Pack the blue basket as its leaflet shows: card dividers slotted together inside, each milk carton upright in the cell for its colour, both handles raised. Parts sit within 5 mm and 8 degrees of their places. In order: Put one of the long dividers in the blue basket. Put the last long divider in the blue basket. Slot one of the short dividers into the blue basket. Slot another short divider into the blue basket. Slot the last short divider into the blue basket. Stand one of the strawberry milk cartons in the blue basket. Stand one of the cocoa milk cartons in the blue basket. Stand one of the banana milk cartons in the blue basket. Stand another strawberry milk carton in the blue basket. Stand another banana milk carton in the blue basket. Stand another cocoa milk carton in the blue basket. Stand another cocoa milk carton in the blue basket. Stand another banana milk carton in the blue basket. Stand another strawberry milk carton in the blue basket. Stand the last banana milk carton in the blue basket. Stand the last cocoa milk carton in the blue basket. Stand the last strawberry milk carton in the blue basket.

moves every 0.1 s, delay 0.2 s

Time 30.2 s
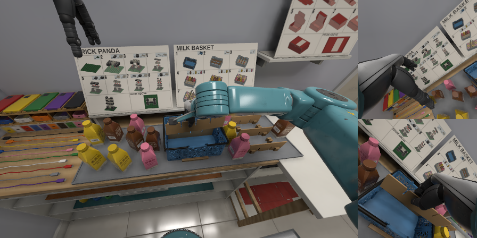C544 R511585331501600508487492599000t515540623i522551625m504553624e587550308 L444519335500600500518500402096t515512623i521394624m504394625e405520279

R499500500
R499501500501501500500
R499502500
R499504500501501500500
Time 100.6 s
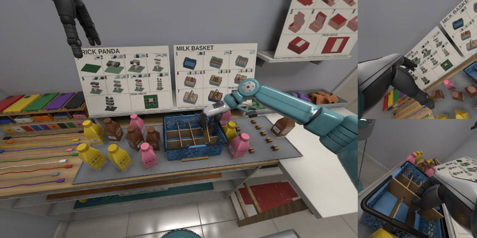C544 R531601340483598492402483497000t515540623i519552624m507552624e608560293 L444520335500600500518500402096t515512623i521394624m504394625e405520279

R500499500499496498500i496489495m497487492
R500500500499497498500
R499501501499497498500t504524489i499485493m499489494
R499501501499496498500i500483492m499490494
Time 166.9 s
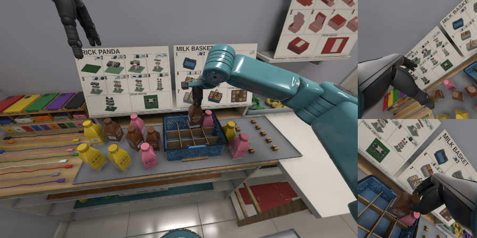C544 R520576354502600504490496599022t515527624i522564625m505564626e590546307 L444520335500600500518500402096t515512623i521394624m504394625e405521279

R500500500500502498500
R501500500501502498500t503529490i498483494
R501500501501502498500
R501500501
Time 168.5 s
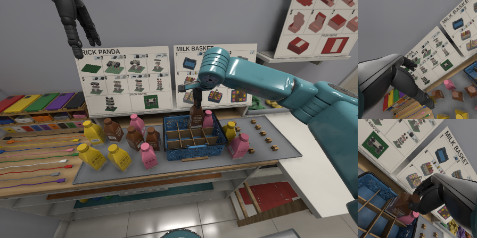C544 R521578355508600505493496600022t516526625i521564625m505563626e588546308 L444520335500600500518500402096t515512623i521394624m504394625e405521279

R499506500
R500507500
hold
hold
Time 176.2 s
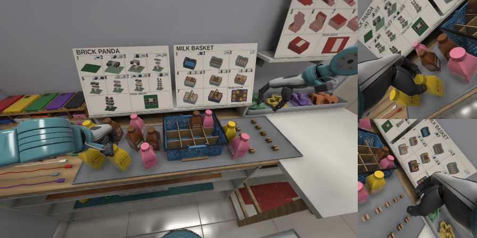C544 R591574347500600500450500586043t515518625i521576625m504576625e632541263 L441595309500600501515501401027t516475624i521432625m504435625e377550255

Lt500489497i500505498m500504498
Lt502477493i500512496m500507497
Lt503469489i499517494m500510496
Lt503471489
Lt502475491i499516495
Lt501481494i499512496m501508497
hold
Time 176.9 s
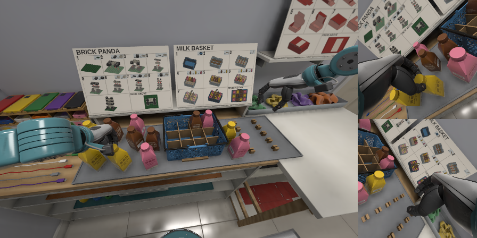C544 R591574347500600500450500586043t515518625i521576625m504576625e632541263 L441595309500600501515501401023t516472624i521434625m503436625e377550255

L500497500
L500493500
L500486501t501479493i500514496
L500480501t502477492i500516495m501510496
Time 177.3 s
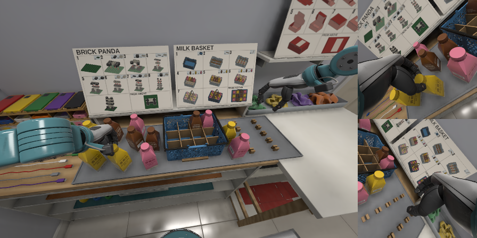C544 R591574347500600500450500586043t515518625i521576625m504576625e632541263 L441594309500600501515500401023t516472624i521433625m504436625e377550255

L500475501t502474491i499518495
L500472500t502473490i499519494m501511496
L500471500
L499471500
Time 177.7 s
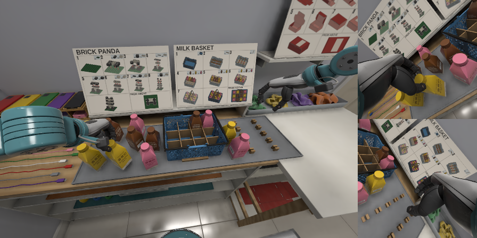C544 R591574347500600500450500586043t515518625i521576625m504576625e632541263 L441588309500600501515501401022t516472624i522434625m504436625e377547256

L500471500
L500471499
L501470498
L501470499
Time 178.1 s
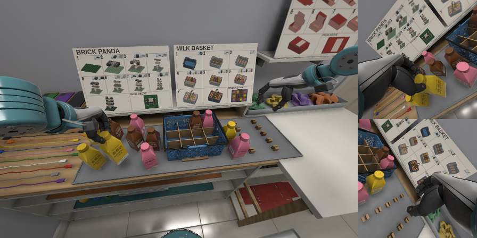C544 R591574347500600500450500586043t515518625i521576625m504576625e632541263 L441575309500600501515501401022t515472624i523434625m504436625e378541257

L500472500
L499476500e502485501
L499481501
L500485502
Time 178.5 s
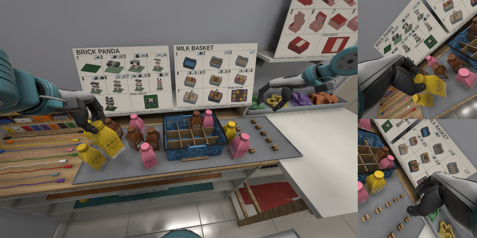C544 R591574347500600500450500586043t515518625i521576625m504576625e632541263 L441563309500600501515501401022t515472624i523434625m504436625e379536259

L501490501t504472490
hold
hold
hold
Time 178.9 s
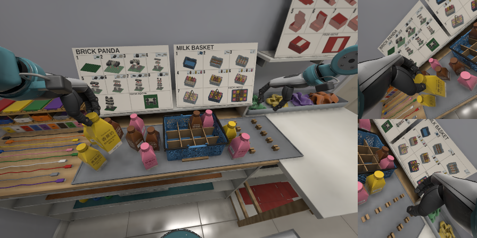C544 R591574347500600500450500586043t515518625i521576625m504576625e632541262 L441556309500600501515501401022t515472624i523434625m504436625e380531259

L503500502500502500500
L508499505500503500500
L513498508500505500500
L517497510500507500500
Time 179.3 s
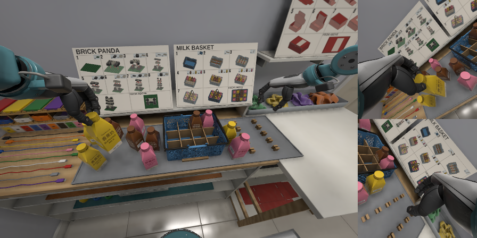C544 R591574347500600500450500586043t515518625i521576625m504576625e632541262 L442556310500600501514501401022t516472624i523434625m504436625e380531259

L519498512501508500500
L521499513501509500500
L521500514501509500500
L521500515501509500500
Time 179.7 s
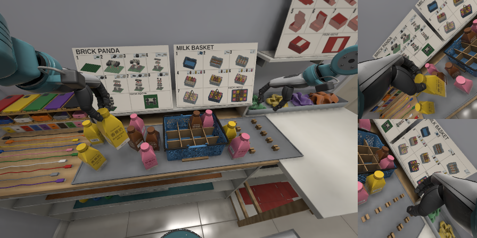C544 R591574347500600500450500586043t515518625i521576625m504576625e632541262 L448555314500600501505501400022t516472624i523434625m504436625e384531265

L521499514501509500500
L521499513501509500500
L521500513501509500500
L520500513501509500500
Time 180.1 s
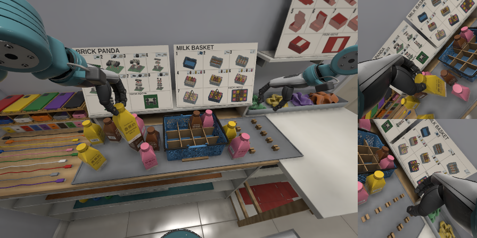C544 R591574347500600500450500586043t515518625i521576625m504576625e632541262 L457556320500600502491502400022t516472624i523434625m504436625e390532271

L519499513501510500500
L519499513501509500500e512498509
L520498514501509500500
L520497514501509500500
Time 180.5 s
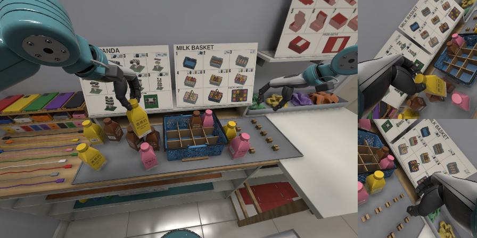C544 R591574347500600500450500586043t515518625i521576625m504576625e632541262 L466556325500600502478502403022t516472624i523434625m504436625e395532276

L521498514501509500500
L521498514501509499500
L522499514501509499500
L522500514501509500500
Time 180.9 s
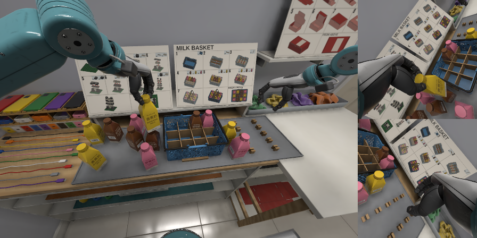C544 R591574347500600500450500586043t515518625i521576625m504576625e632541262 L474555332500600503465503406022t516472624i523434625m504436625e402532280

L522501514501510500500
L521501514501510500500
R500500500 L520500514501509500500
L520499514501509500500
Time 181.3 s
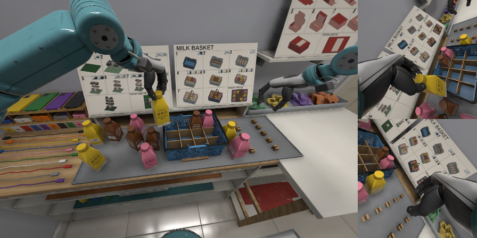C544 R591574347500600500450500586043t515518625i521576625m504576625e632541262 L484556338501600504452504412022t516472624i523434625m504436625e410533285

L521499514501509500500i497519493
L521499514501509500500
L522500514501509500500
L522500514501509500500e523497505
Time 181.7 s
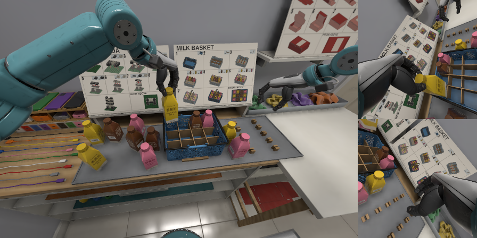C544 R591574347500600500450500586043t515518625i521576625m504576625e632541262 L493556344501600505441504420022t516472624i522434625m504437625e418533288

L521500513501509500500
L519501512501508500500
L515508509500506500500
L509513506500504500500
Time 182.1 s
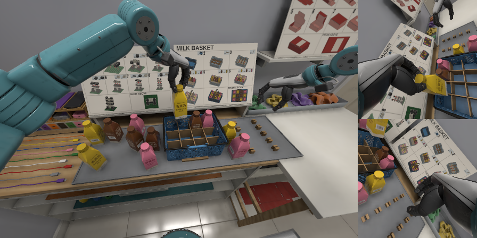C544 R591574347500600500450500586043t515518625i521576625m504576625e632541262 L502556350501600505430505428022t517472624i521434625m504437625e428533291

L504516503
L502516500
L501513500
L500508500
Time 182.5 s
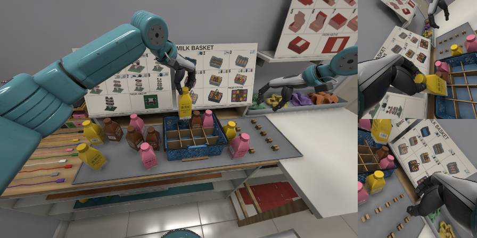C544 R591574347500600500450500586043t515518625i521576625m504576625e632541262 L506561353501600505426504433022t517472624i521434625m504437625e434536292

L500504500
hold
Lt501472490
hold
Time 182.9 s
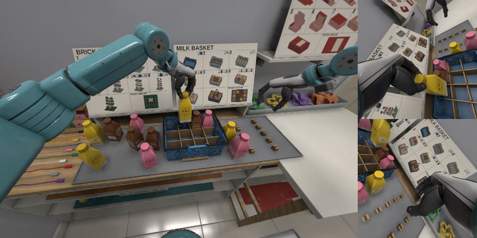C544 R591574347500600500450500586043t515518625i521576625m504576625e632541262 L507566353501600505426505433022t517472624i521434625m504437625e433538292

hold
L499500500
L499502500
L499505501501500501500
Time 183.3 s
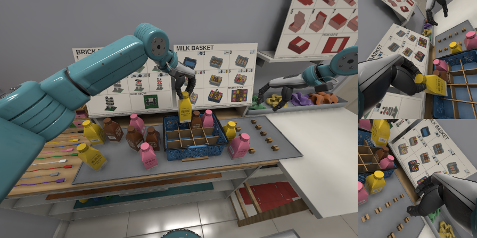C544 R591574347500600500450500586043t515518625i521576625m504576625e632541262 L507566353501600505426505433022t516472624i521434625m504437625e433538292

L500507501501500502500
L501509501500500502500
L501510500
L501510500
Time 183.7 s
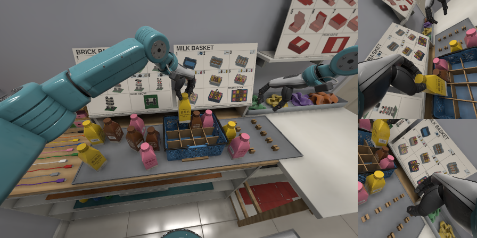C544 R591574347500600500450500586043t515518625i521576625m504576625e632541262 L506568353500600506426504433022t516472624i521434625m504437625e433539292

L500510500
L500510500
L500509499
L500508499t500472490
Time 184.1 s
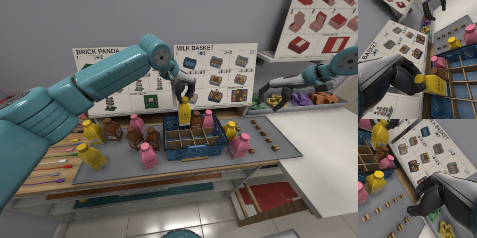C544 R591574347500600500450500586043t515518625i521576625m504576625e632541262 L507573353499600506426503433022t516472624i521434625m504437625e433542292

L500507500
L500504500
L500502500
hold
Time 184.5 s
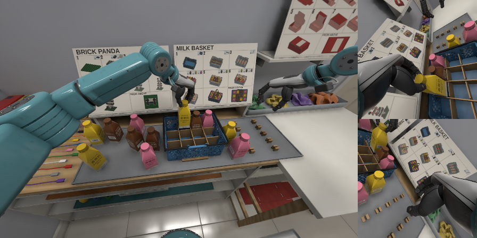C544 R591574347500600500450500586043t515518625i521576625m504576625e632541263 L507577353499600506426503433022t515472624i521434625m504437625e433544292

L499500500
hold
hold
L500500500500499501500
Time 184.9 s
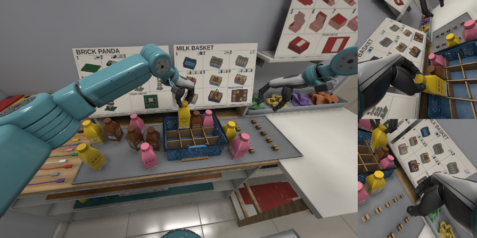C544 R591574347500600500450500586043t515518625i521576625m504576625e632541262 L506577353499600506426503433022t515472624i521434625m504437625e432544292

L500500500500498501500
L501500500500497500500e500496500
L501500500500497500500
L501501500
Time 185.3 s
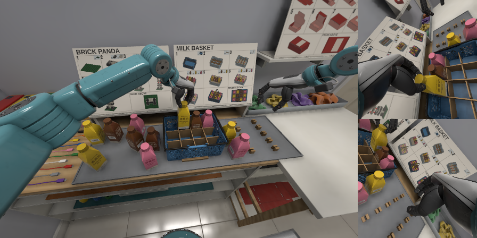C544 R591574347500600500450500586043t515518625i521576625m504576625e632541262 L506578353498600506427503432022t515472624i521434625m504437625e433544292

L501502500
L501503500
L500504499
L500504499
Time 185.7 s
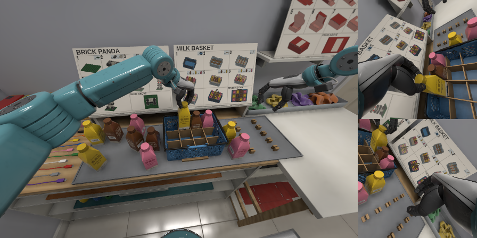C544 R591574347500600500450500586043t515518625i521576625m504576625e632541263 L507579353498600506429502430022t515472624i521434625m504437625e433544292

L499503500
hold
hold
hold
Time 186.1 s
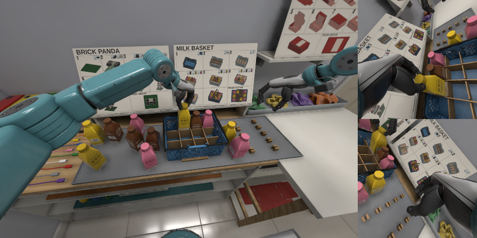C544 R591574347500600500450500586043t515518625i521576625m504576625e632541263 L507580353498600506429503430022t515472624i520434625m504437625e432545292

L500502500
L500505500
L500508500
L500509499
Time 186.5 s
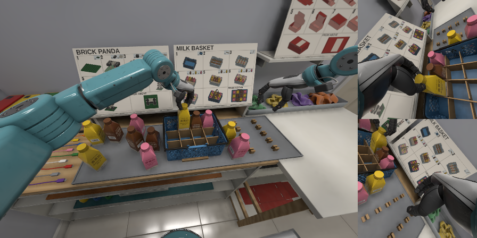C544 R591574347500600500450500586043t515518625i521576625m504576625e632541263 L507581353498600506429503430022t515472624i520434625m504437625e432545292

L500511499
L500513499t503472490
L500514500
L500514501
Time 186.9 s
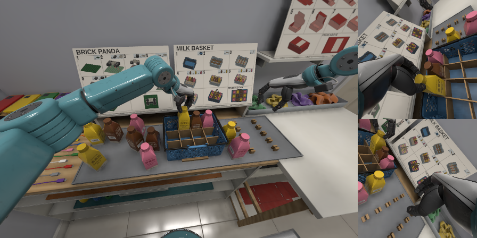C544 R591574347500600500450500586043t515518625i521576625m504576625e632541263 L507585353498600506429503430022t515472624i520434625m504437625e432548292

L500511501
L500509500
L500506500
L500505500
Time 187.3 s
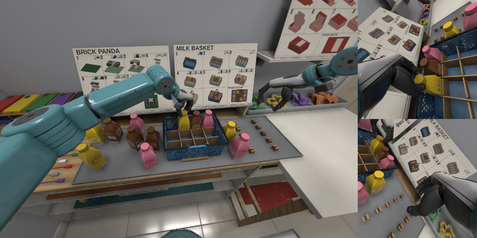C544 R591574347500600500450500586043t515518625i521576625m504576625e632541262 L507591353498600506429502430022t515472624i520434625m504437625e432551291

hold
hold
L500501500t502479493i500514495m501508496
Lt500493498i500505499m500503499
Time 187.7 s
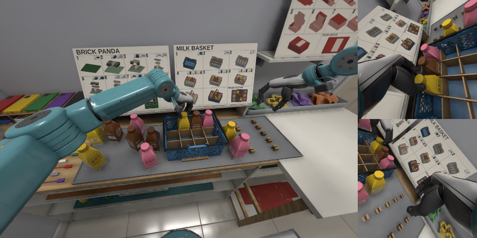C544 R591574347500600500450500586043t515518625i521576625m504576625e632541263 L507593354498600506429503430022t515472624i520434625m504437625e432552291

Lt500501500i500499500m500499500
Lt500501500i499498500m500498500
Lt500501500i499498500m500498500
Lt500501500i500498500m500497500
Lt500505500i500495500m500493500
Lt500510500i500491500m500489500
Lt500507500i500493500
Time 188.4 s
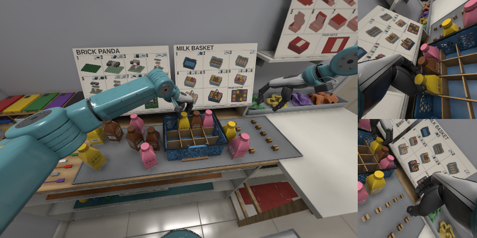C544 R591574347500600500450500586043t515518625i521576625m504576625e632541263 L507594354498600506429503430028t515475624i520431625m504434625e432552291

Li501497500
hold
hold
hold
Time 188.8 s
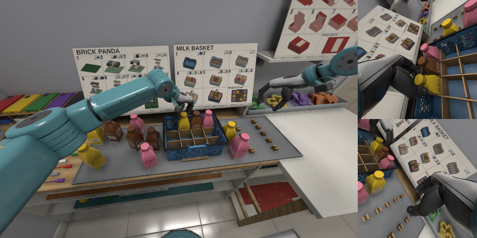C544 R591574347500600500450500586043t515518625i521576625m504576625e632541263 L507594354498600506429503430044t515483624i520423625m504424625e432552291

hold
L500492500t500501500i500499500m500499500
L500483500
L499474500
L495470500e496481501
L484476500500501500500
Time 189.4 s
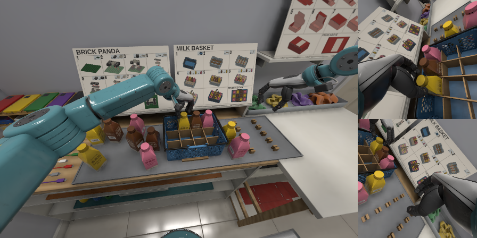C544 R591574347500600500450500586043t515518625i521576625m504576625e632541263 L507590353498600506429503430046t515484624i521423625m504423625e432551291

L471485500499502500500
L460493499499503500500
L454498499498503499500
L451501499498504499500
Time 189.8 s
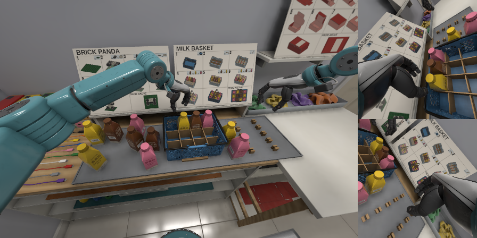C544 R591574348500600500450500586043t515518625i521576625m504576625e632541263 L500581354498600506428502431046t515484624i521423625m504422625e427546291

L451501499498504500500
L451501498498503500500e469501486
L451500497498503500500
L452500498498503500500
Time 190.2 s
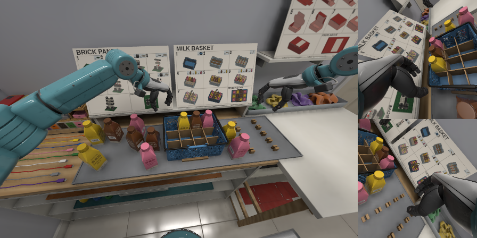C544 R591574347500600500450500586043t515518625i521576625m504576625e632541263 L480580353499600504424502435046t515484624i521423625m504422625e412548286

L453501498498504499500
L456504498
L462507498499503500500
L477515499
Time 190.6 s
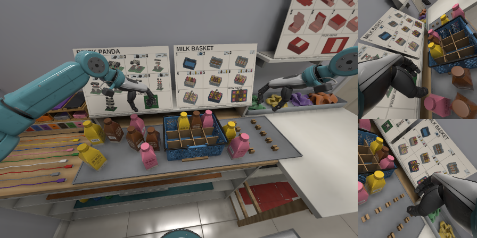C544 R591575348500600500450500586043t515518625i521576625m504576625e632541263 L460581352500600501421501439046t515484624i521423625m504422625e401549280

L491521500
L498522500
L500518500
L500512500
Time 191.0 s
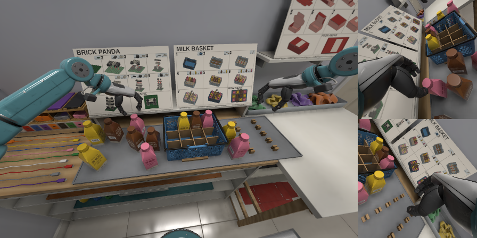C544 R591575348500600500450500586043t515518625i521576625m504576625e632541263 L449586351501600500419501441046t515484624i521423625m504422625e397553277

L500507500
L500506500
L500508500e499500500
L500508500
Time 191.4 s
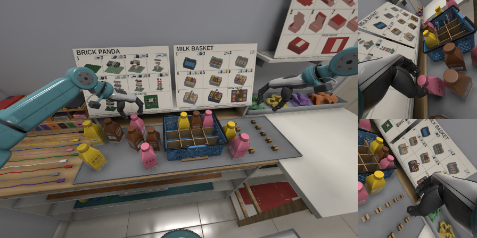C544 R591575348500600500450500586043t515518625i521576625m504576625e632541263 L449592351500600500419501441046t515484624i521423625m504422625e397555276

L499505500
hold
hold
hold
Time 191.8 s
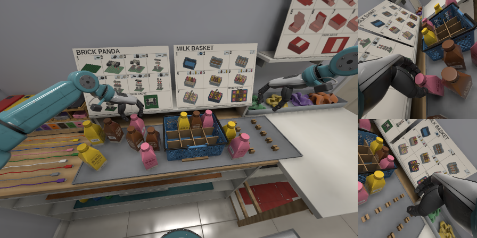C544 R591574348500600500450500586043t515518625i521576625m504576625e632541263 L449595351500600500419500441046t515484624i521423625m504422625e396556276

L502500499
L503500499
hold
hold
hold
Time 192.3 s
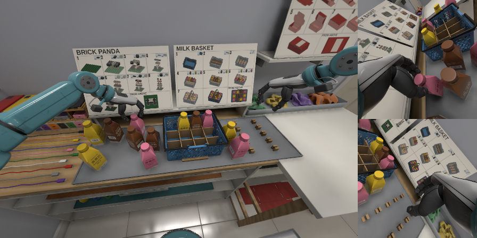C544 R591574348500600500450500586043t515518625i521576625m504576625e632541263 L449595351500600500419500441046t515484624i521423625m504422625e396556276

Lt500495500i500505500m500505500
hold
Lt500495500m500505500
Lt500496500i500504500m500505500
Lt500496500i500504500m500505500
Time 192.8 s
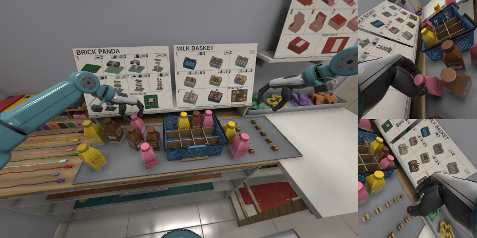C544 R591574348500600500450500586043t515518625i521576625m504576625e632541263 L449595351500600500419500441038t515480624i521427625m504427625e396556276

Lt500496500i500504500m500505500
Lt500496500i500504500m500505500
Lt500496500i500504500m500505500
Lt500499500i500504500m500505500
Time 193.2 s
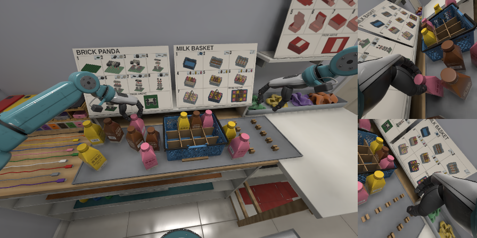C544 R591574348500600500450500586043t515518625i521576625m504576625e632541263 L449595351500600500419500441029t515476624i521431625m504433625e396556276

Li499500500m500501500
Lt501488497i499506498m501503498
Lt502476493i499513496m501506497
Lt503470489i499518494m501510496
hold
Li499519494m500511496
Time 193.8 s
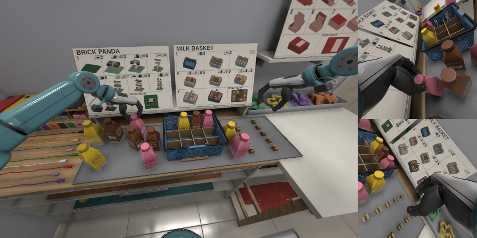C544 R591574348500600500450500586043t515518625i521576625m504576625e632541263 L449595351500600500419501441024t515473624i521434625m504435625e396556276

hold
hold
hold
L500496500
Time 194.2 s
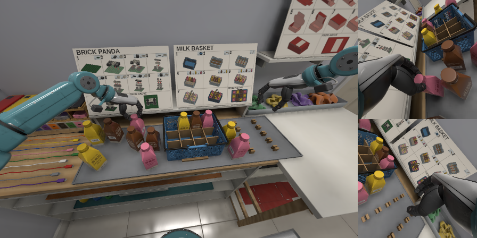C544 R591574348500600500450500586043t515518625i521576625m504576625e632541263 L449595351501600501419501441023t516472624i520434625m503436625e396556276

L501490500
L502482500
L502478499
L501473500
L501471500
